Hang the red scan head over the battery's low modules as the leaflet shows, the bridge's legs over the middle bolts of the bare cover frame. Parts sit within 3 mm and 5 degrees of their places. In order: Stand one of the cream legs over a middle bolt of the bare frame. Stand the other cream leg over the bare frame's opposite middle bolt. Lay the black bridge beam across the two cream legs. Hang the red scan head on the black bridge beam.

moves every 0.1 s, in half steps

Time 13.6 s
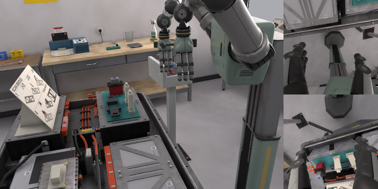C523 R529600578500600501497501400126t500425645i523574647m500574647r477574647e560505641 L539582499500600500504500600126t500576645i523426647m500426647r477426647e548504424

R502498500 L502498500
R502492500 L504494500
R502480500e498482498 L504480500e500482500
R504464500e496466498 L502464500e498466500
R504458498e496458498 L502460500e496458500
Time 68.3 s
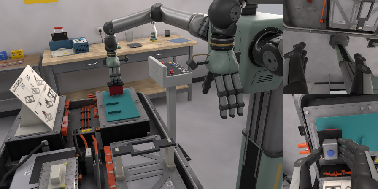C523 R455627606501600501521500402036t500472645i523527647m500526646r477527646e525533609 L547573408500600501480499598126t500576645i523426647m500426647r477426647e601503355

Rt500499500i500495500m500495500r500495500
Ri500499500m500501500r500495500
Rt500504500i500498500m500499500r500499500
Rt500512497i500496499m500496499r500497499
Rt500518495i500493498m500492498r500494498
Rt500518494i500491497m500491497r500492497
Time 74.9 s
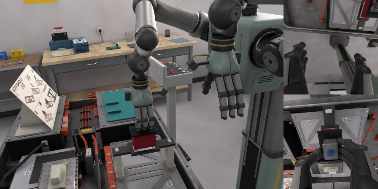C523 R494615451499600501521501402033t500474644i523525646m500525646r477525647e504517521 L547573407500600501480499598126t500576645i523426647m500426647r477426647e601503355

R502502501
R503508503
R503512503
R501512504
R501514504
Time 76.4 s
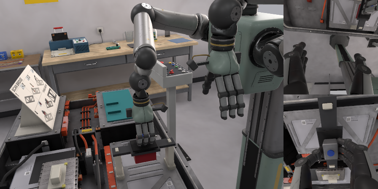C523 R494631451499600501521501402033t500474644i523525646m500525646r477525647e501526518 L547573407500600501480499598126t500576645i523426647m500426647r477426647e601503355

R503504503
R503502503
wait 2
R503500503t500509498i500495499m500495499r500495499
Rt500499500i500499500m500499500r500499500
Ri500501500m500501500r500501500
hold
R501500504t500500499i500501500m500501500r500501500
Rt500499500i500501500m500501500r500502500
Rt500495500i500505500m500505500r500506500
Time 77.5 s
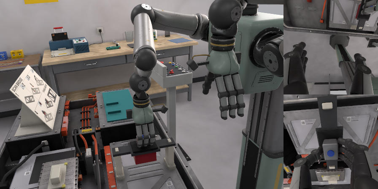C523 R494632451499600501521501402036t500472644i523527647m500526647r477526647e501527518 L547573408500600501480499598126t500576645i523426647m500426647r477426647e601503355

Rt500494500i500506500m500505500
Rt500495500i500504500r500504500
hold
hold
hold
R503484503t500496501i500504500m500504500r500504500
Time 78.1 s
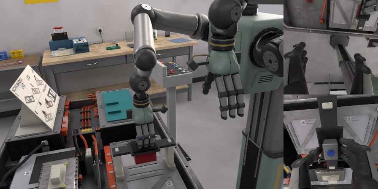C523 R494632451499600501521501402047t500467644i523532647m500531647r477532647e501527518 L547573408500600501480499598126t500576645i523426647m500426647r477426647e601503355

R503466503t500493501i500507500m500507500r500507500
R505440503t500490500i500510500m500510500r500510500
R509416502t500499500i500501500m500501500r500501500e515450509
R517400508t500498500i500501500m500501500r500501500e521438515
R529396515t500497500i500503500m500503500r500503500e523436523
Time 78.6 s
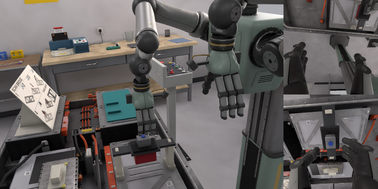C523 R495615452499600501521501402059t500461645i523538647m500538647r477538647e504516521 L547573407500600501480499598126t500576645i523426647m500426647r477426647e601503355

R538402519t500492500i500508500m500508500r500508500e523440525
R540414519t500491500i500509500m500509500r500509500e530434521
R531440517e528448513
R520462511
R510482506
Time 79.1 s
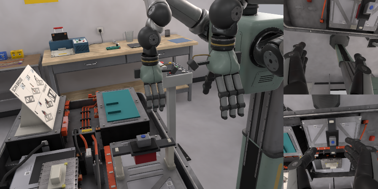C523 R503596456499600501521501402076t500452645i523546647m500546647r477546647e510502527 L547573408500600501480499598126t500576645i523426647m500426647r477426647e601503355

hold
hold
hold
hold
R503498503
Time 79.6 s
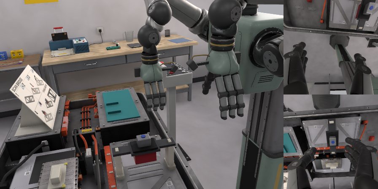C523 R503595456499600501521501402077t500451645i523547647m500547647r477547647e510501527 L547573408500600501480499598126t500576645i523426647m500426647r477426647e601503355

hold
hold
hold
hold
hold
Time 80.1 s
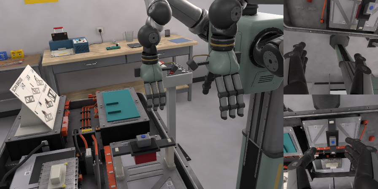C523 R503595456499600501521501402077t500451645i523547647m500547647r477547647e510501527 L547573407500600501480499598126t500576645i523426647m500426647r477426647e601503355

hold
hold
hold
hold
hold
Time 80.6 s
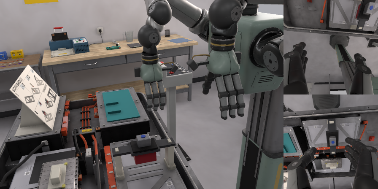C523 R503595456499600501521501402077t500451645i523547647m500547647r477547647e510501527 L547573408500600501480499598126t500576645i523426647m500426647r477426647e601503355

done
